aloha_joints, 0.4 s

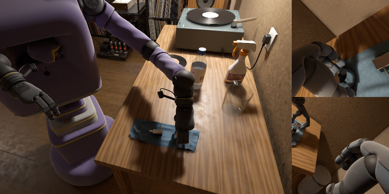R joints 81 28 -86 141 -162 92 -100, 417 -19 171, 30 15 -94, 85 40 34, 41, tips 17 12 106, 26 68 106, 7 68 106. L joints 44 40 -24 80 57 -63 -15, 616 352 23, 1 -2 -100, -91 42 -1, 45, tips 16 -10 106, 26 -70 107, 7 -70 107. Torso joints 257. Camera 883 89 566, -65 33 -69, 48 87 -4
[0.763, 0.707, -0.421, 1.402, 0.993, -1.107, -0.254, 0.54, 0.016, -0.010, 0.106, 0.026, -0.070, 0.107, 0.007, -0.070, 0.107, 1.409, 0.489, -1.504, 2.461, -2.820, 1.603, -1.747, 0.49, 0.017, 0.012, 0.106, 0.026, 0.068, 0.106, 0.007, 0.068, 0.106, 0.257]

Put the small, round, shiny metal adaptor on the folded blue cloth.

[0.790, 0.733, -0.410, 1.459, 1.004, -1.170, -0.214, 0.54, 0.016, -0.010, 0.106, 0.026, -0.070, 0.107, 0.007, -0.071, 0.107, 1.409, 0.489, -1.504, 2.461, -2.820, 1.604, -1.746, 0.49, 0.017, 0.012, 0.106, 0.026, 0.069, 0.106, 0.007, 0.068, 0.106, 0.257]
